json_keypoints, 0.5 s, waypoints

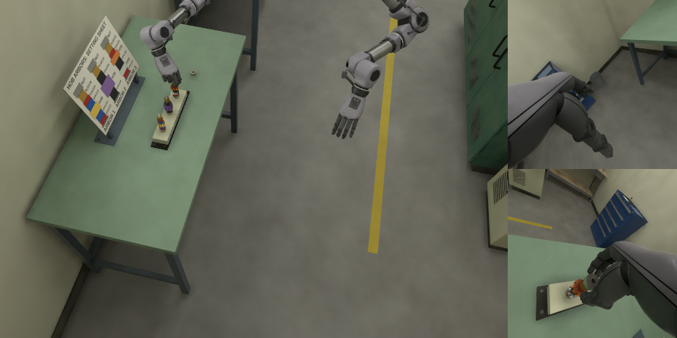R 462 -344 162, 0 -2 -100, 39 92 -1, 37, tips 15 21 125, 23 72 125, 5 73 125, -11 40 66, -27 38 59. L 408 432 305, 0 0 -100, -100 0 0, 96, tips 15 12 123, 26 -105 124, 5 -106 125, -16 -106 122, -40 -102 103. Base. Camera 1473 570 1677, -45 -21 -87, -48 88 3
{"right": {"points": [461.4, -342.1, 281.6, 451.1, -370.2, 162.0, 472.9, -318.0, 161.3], "thumb": [15.4, 21.1, 124.6], "index": [22.8, 72.4, 124.9], "middle": [5.0, 72.9, 124.9], "ring": [-11.3, 40.2, 65.6], "little": [-27.1, 37.7, 59.1]}, "left": {"points": [407.5, 431.7, 424.7, 349.6, 431.8, 304.6, 465.6, 431.9, 304.7], "thumb": [15.0, 12.0, 123.1], "index": [25.9, -105.4, 124.4], "middle": [5.0, -106.2, 125.3], "ring": [-16.1, -106.3, 121.7], "little": [-39.7, -102.0, 103.2]}, "base": [0.0, 0.0, 0.000]}

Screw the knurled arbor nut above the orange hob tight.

{"right": {"points": [462.1, -343.4, 283.7, 468.8, -361.0, 163.7, 455.5, -326.2, 163.6], "thumb": [15.4, 30.6, 124.1], "index": [21.6, 63.5, 124.9], "middle": [5.0, 64.1, 124.9], "ring": [-11.6, 40.3, 64.8], "little": [-27.3, 37.6, 59.1]}, "left": {"points": [407.8, 432.0, 425.0, 349.9, 432.0, 304.9, 465.9, 432.0, 305.0]}}
